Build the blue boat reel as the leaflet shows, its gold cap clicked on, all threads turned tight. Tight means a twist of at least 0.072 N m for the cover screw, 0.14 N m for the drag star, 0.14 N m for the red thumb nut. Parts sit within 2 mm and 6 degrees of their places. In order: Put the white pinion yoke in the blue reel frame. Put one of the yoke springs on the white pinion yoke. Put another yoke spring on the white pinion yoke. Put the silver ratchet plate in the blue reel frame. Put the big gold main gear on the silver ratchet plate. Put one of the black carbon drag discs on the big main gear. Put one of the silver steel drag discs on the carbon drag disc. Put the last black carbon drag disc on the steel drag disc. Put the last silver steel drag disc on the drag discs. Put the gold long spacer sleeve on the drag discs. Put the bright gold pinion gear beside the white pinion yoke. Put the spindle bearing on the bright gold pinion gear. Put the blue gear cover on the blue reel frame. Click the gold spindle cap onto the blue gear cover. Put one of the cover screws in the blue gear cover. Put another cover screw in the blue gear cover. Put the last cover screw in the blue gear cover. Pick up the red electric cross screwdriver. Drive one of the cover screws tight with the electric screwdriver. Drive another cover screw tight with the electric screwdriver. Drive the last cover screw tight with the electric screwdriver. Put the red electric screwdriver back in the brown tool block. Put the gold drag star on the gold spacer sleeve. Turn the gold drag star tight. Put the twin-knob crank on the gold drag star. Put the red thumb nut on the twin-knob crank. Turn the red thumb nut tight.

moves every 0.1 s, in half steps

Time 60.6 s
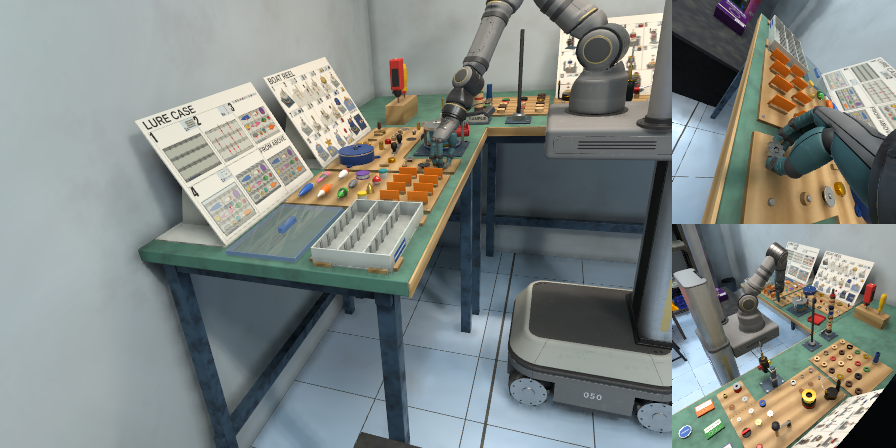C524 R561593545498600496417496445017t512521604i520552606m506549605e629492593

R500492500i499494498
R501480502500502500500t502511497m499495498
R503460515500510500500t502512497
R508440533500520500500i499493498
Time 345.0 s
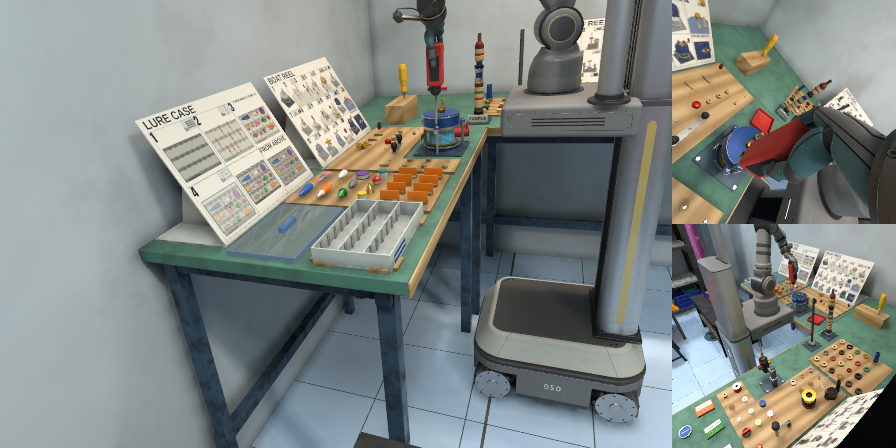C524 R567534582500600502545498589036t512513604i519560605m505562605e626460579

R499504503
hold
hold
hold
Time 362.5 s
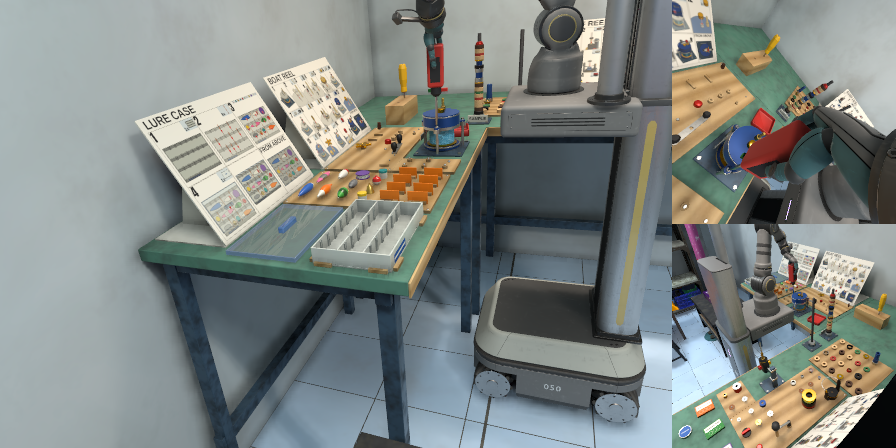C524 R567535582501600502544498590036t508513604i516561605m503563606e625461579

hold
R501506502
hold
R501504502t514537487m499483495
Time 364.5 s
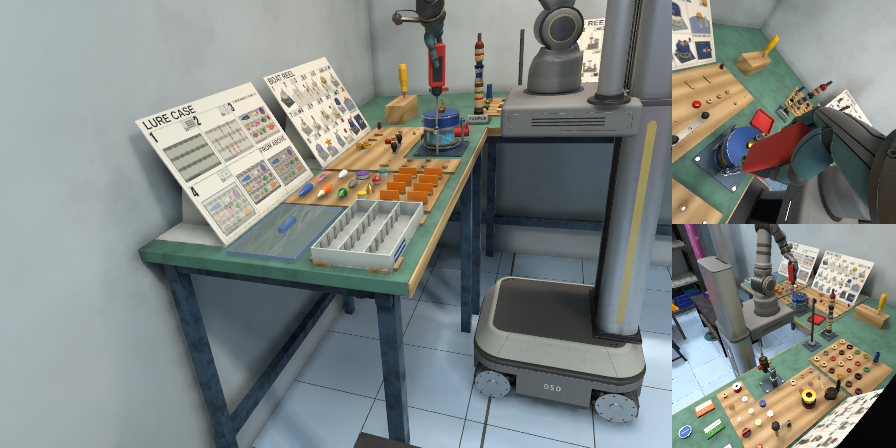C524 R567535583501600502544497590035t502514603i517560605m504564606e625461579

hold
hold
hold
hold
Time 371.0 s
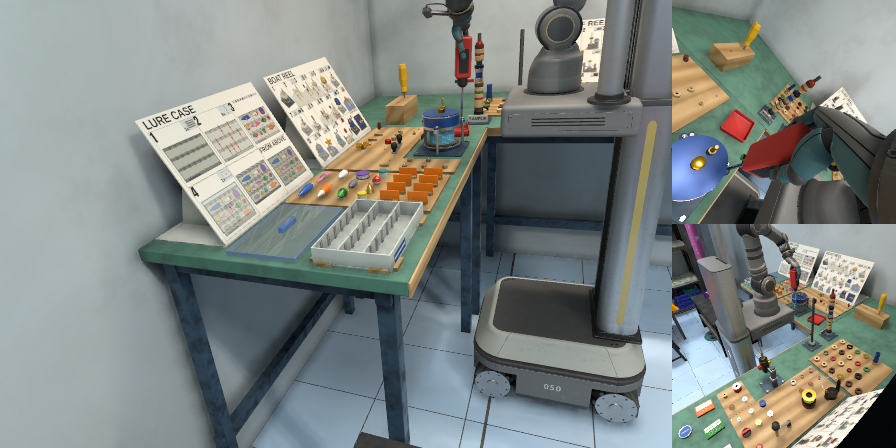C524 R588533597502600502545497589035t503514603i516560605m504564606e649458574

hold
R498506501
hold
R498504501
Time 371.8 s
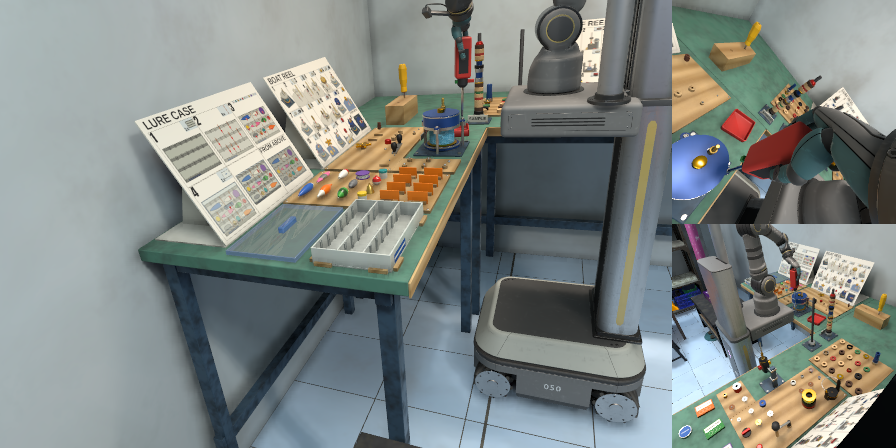C524 R588533597502600502545498589035t503514603i516560605m504564606e649458574

R499506503
hold
hold
R500504500
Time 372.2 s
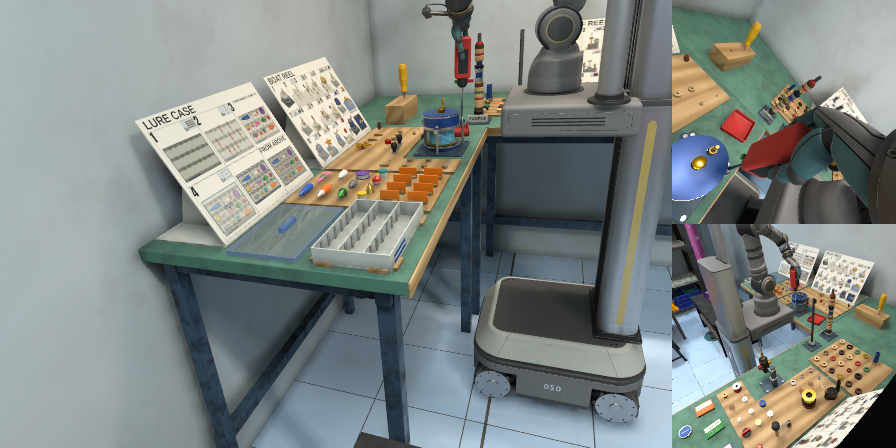C524 R588533597502600502545497589036t504514604i516560605m504563606e649458574

hold
hold
R498504501
hold
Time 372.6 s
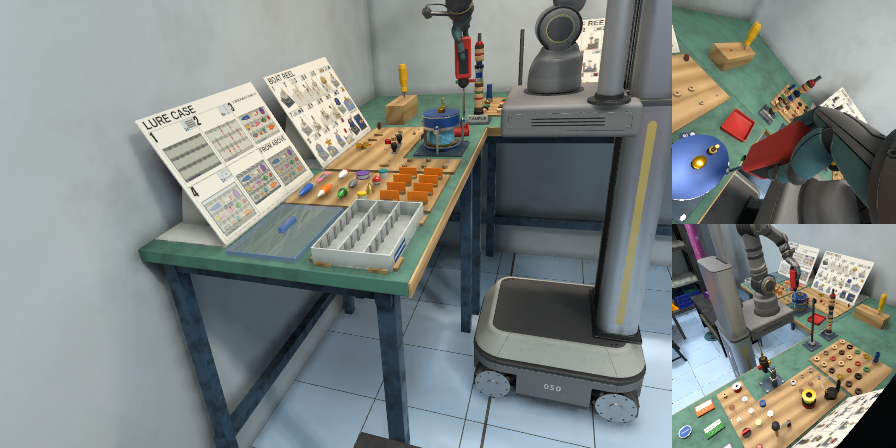C524 R588534597502600502545497589036t504513604i516560605m504563606e649458574

hold
R499506503
hold
R499504503
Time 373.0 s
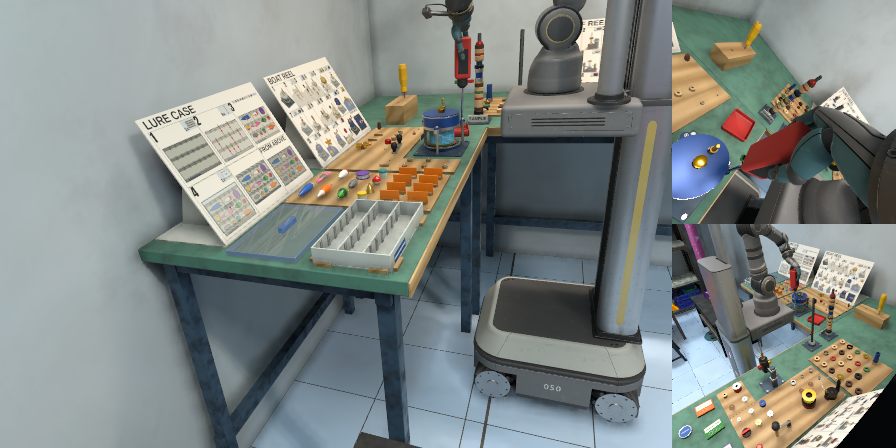C524 R588534597502600502545498589036t504514603i516560605m504563606e649458574

hold
hold
hold
hold
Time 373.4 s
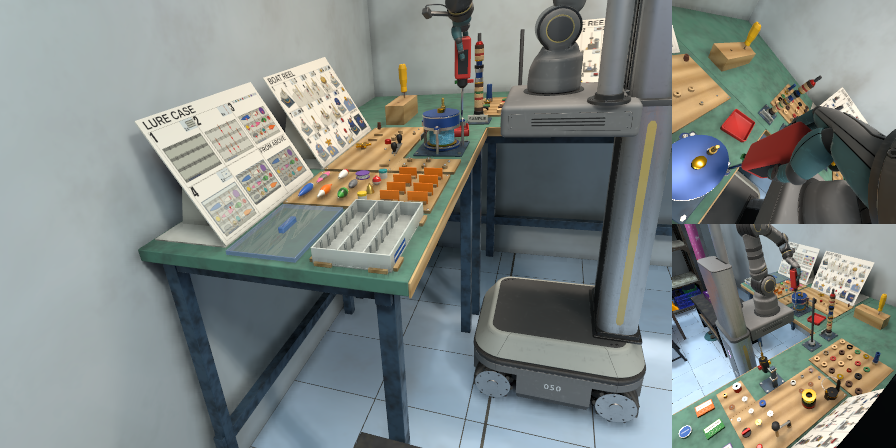C524 R588534597502600502545497589036t505513604i516560605m504563606e649458574

R498506501
hold
R498504501
hold
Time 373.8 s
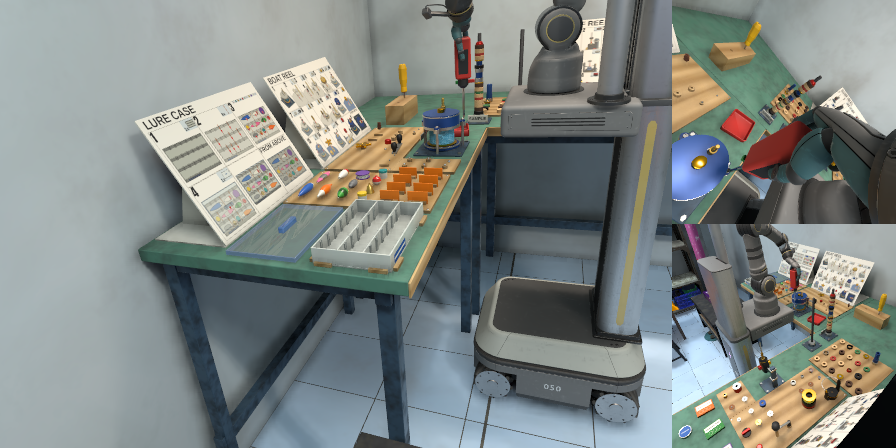C524 R588534597502600502545497589036t504513604i516560605m504563606e649458574

hold
hold
hold
R499506503
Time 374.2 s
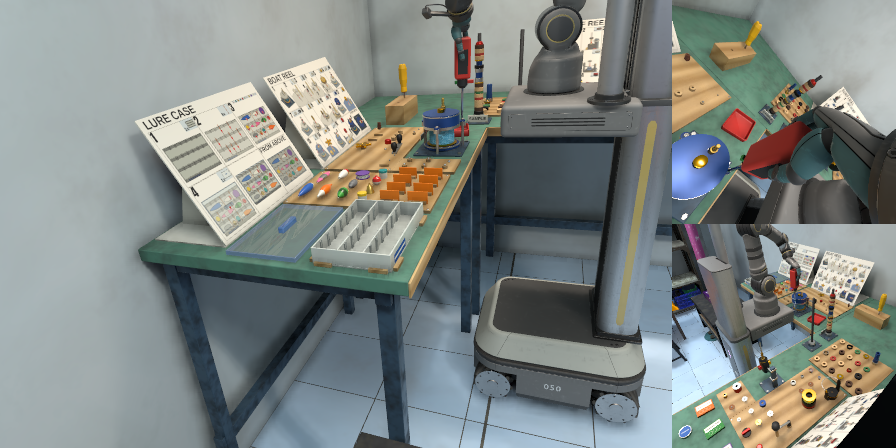C524 R588534597502600502545498589036t504513604i516560605m504563606e649458574

hold
R501504502
Rt508537487
hold
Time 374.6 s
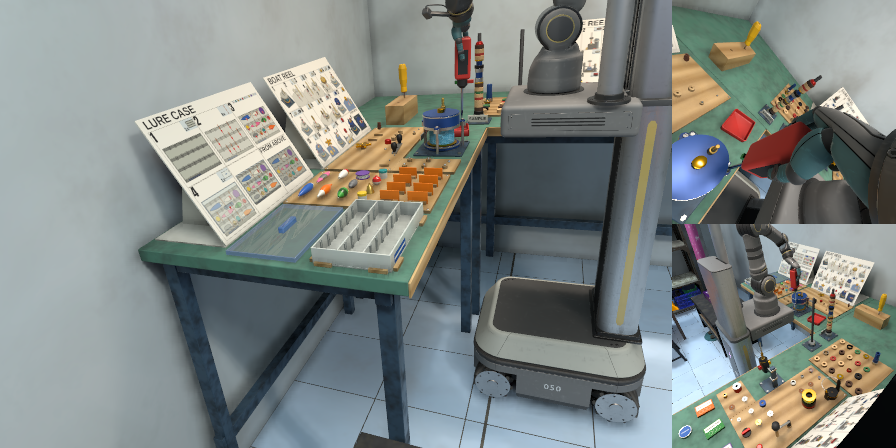C524 R588534597502600502545497589036t505513604i516560605m504563606e649458574

R498504501
hold
hold
hold
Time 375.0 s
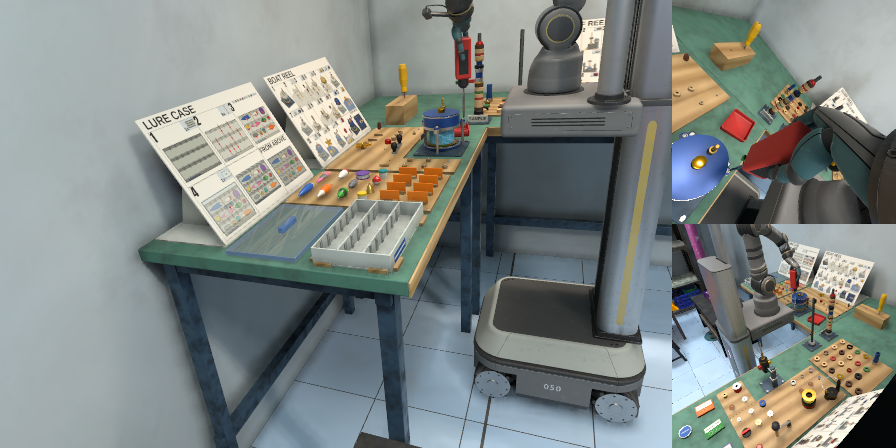C524 R588534597502600502545497589036t504514603i516560605m504563606e649458574

hold
hold
R499504503
hold
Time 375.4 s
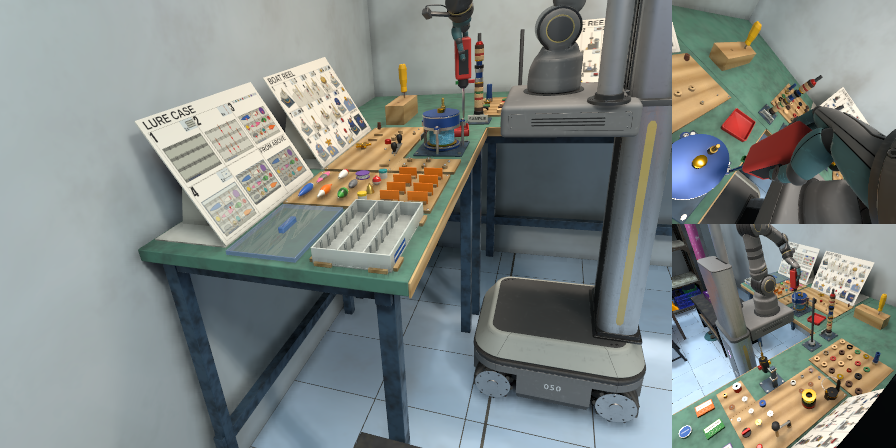C524 R588534597502600502545498589035t503514603i516560605m504563606e649458574

hold
hold
hold
hold
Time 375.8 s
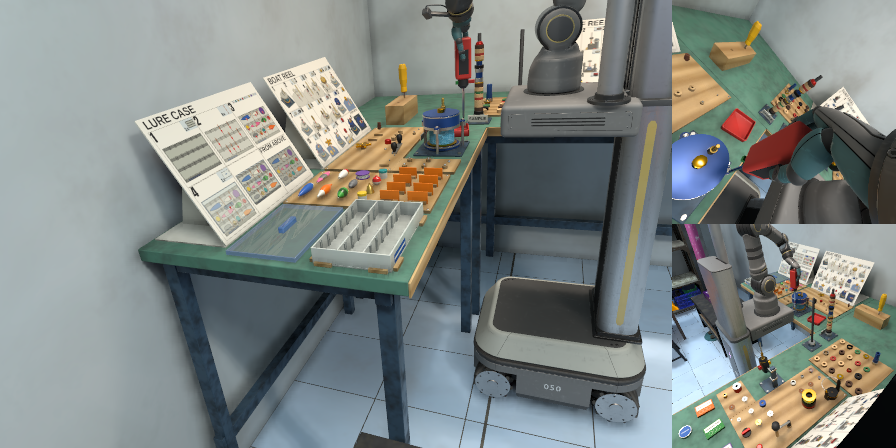C524 R588534597502600502545498589035t503514603i516560605m504563606e649458574

R499506503
hold
hold
R498504501
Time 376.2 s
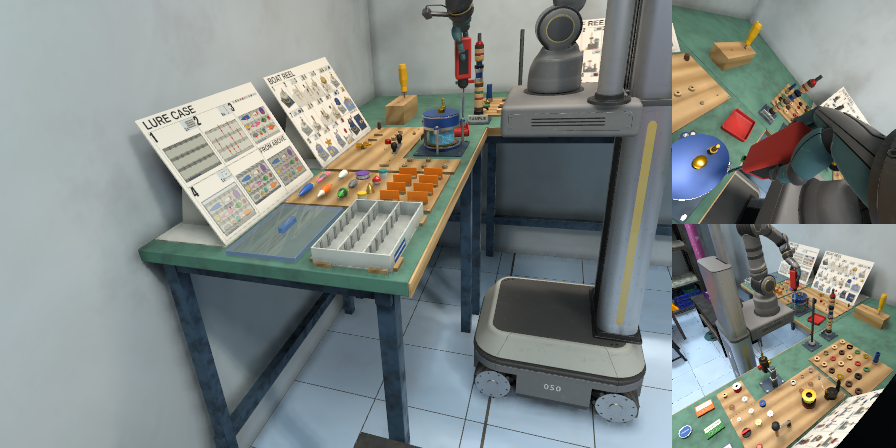C524 R588534597502600502545498589035t503514603i516560605m504563606e649458574

hold
hold
hold
hold
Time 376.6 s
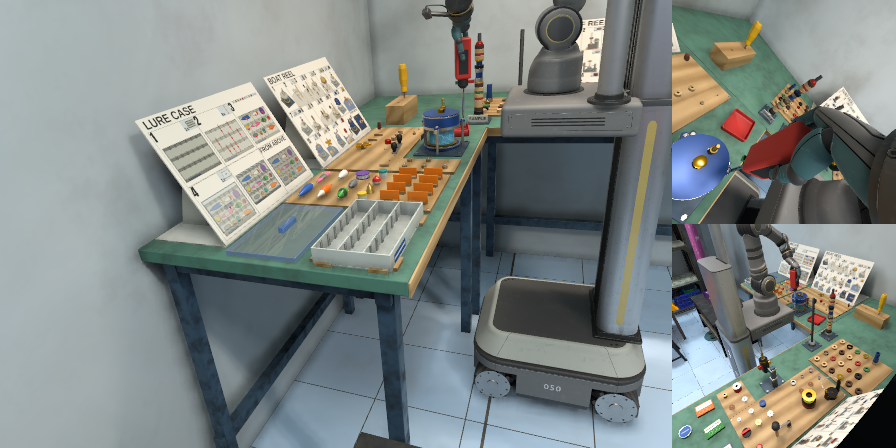C524 R588534597502600502545498589035t503514603i516560605m504563606e649458574

hold
hold
hold
hold
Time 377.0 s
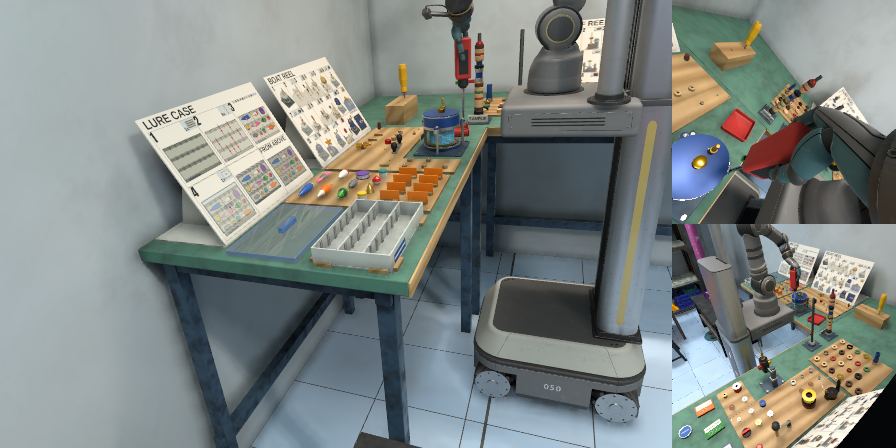C524 R588534597502600502545497589035t503514603i516560605m504563606e649458574

hold
hold
hold
hold
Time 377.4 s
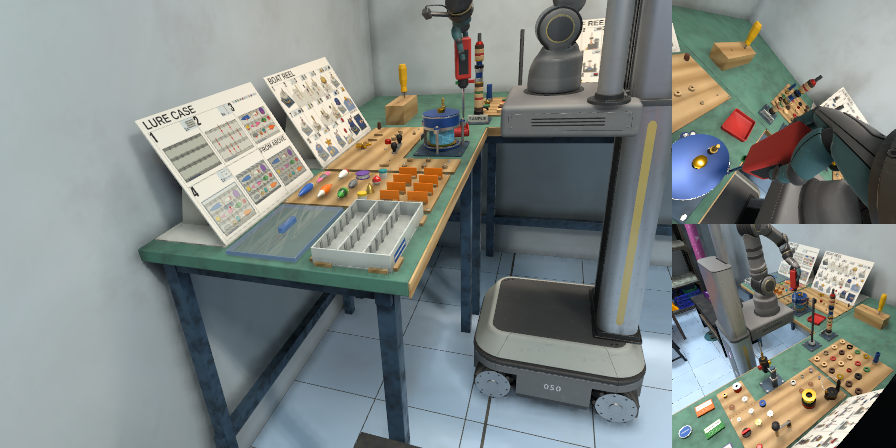C524 R588534597502600502545498589035t503514603i516560605m504563606e649458574

hold
hold
hold
hold
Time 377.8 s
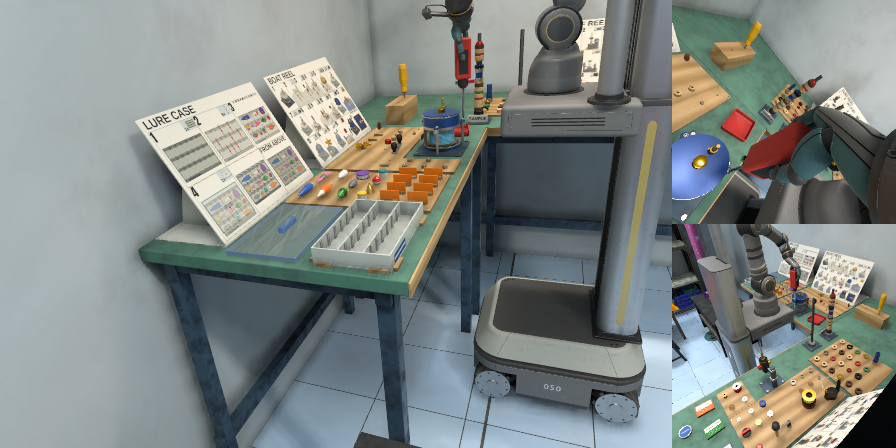C524 R588534597502600502545498589035t503514603i516560605m504563606e649458574

hold
hold
R499506503
hold
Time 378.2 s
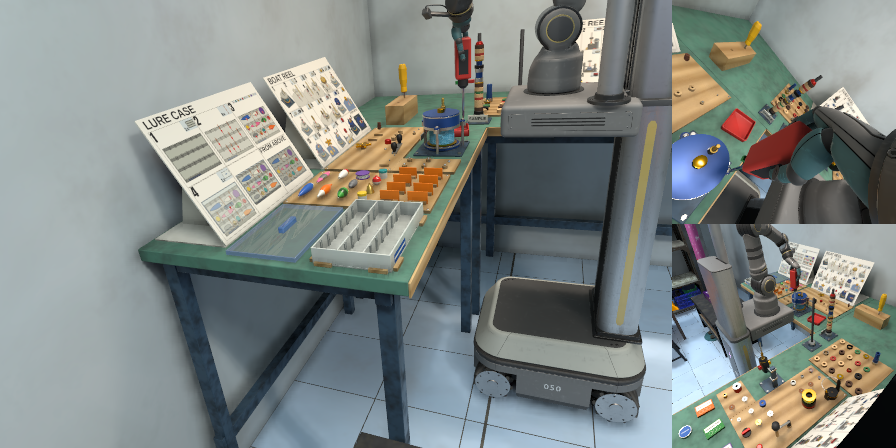C524 R588534597502600502545498589035t503514603i516560605m504563606e649458574

R499504503
hold
hold
hold
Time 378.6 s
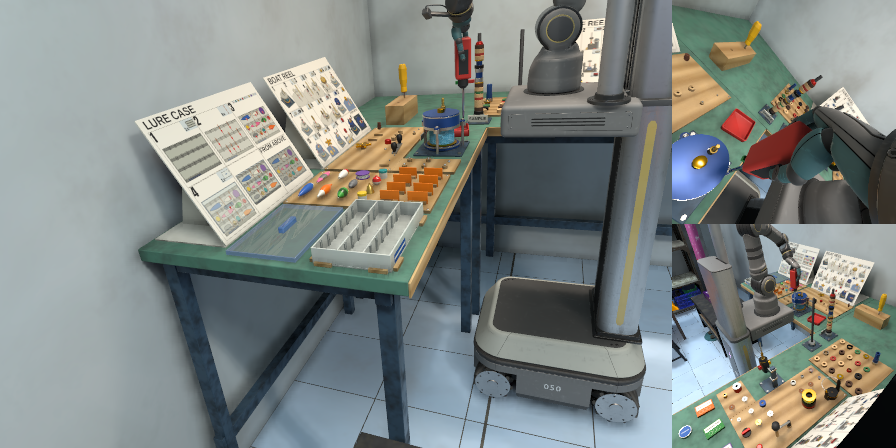C524 R588534597502600502545498589035t503514603i516560605m504563606e649458574

Rt511537487
hold
hold
hold
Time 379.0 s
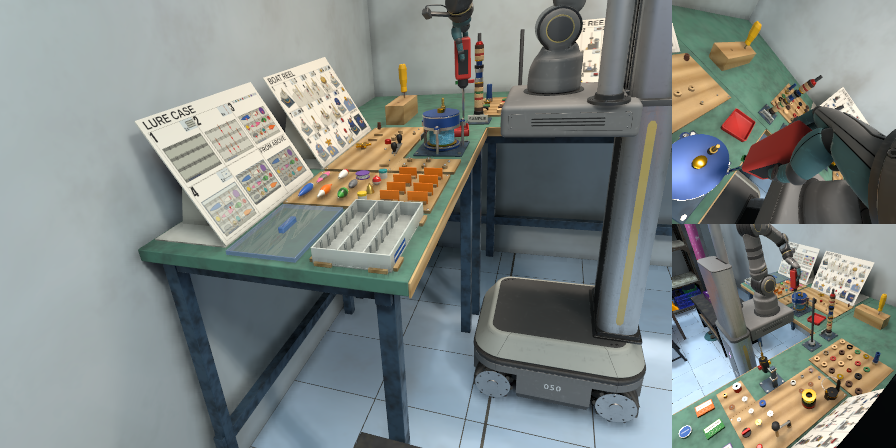C524 R588534597502600502545498589036t505513604i516560605m504563606e649458574

hold
hold
hold
hold
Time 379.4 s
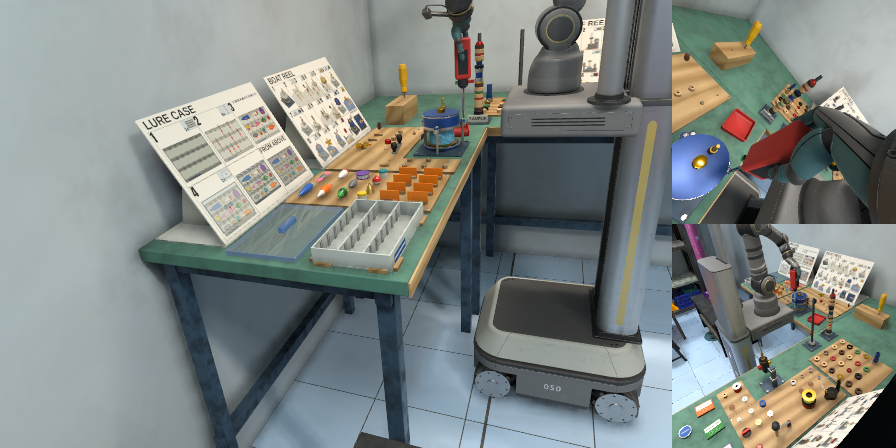C524 R588534597502600502545498589036t505513604i516560605m504563606e649458574

hold
hold
Rt508537487i501476491
hold
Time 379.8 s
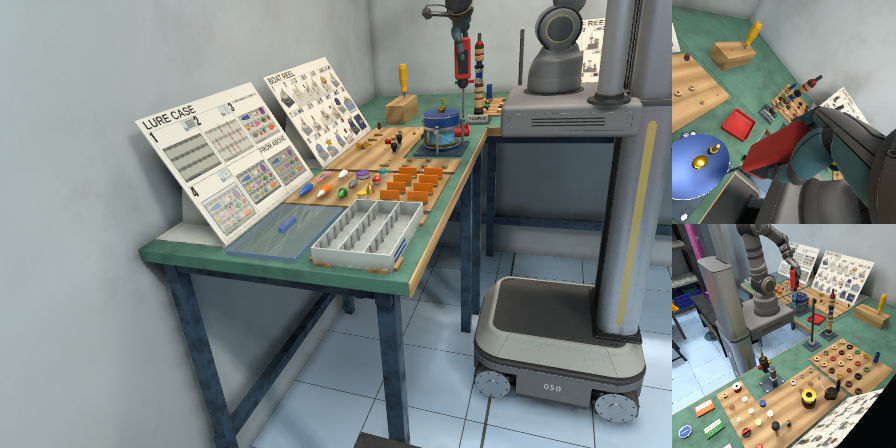C524 R588534597502600502545498589036t505513604i517560605m504563606e649458574

hold
Ri497478492
hold
R500506500
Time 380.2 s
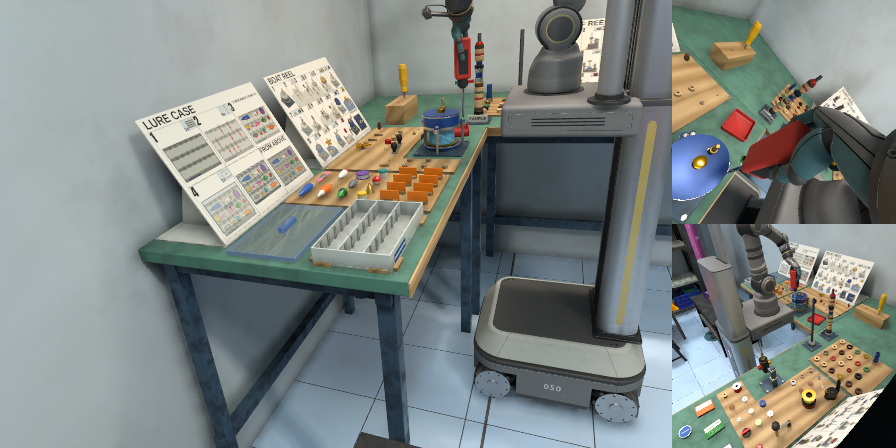C524 R588534597502600502545498589035t504513603i518559605m505563606e649458574

hold
hold
R499504503
hold
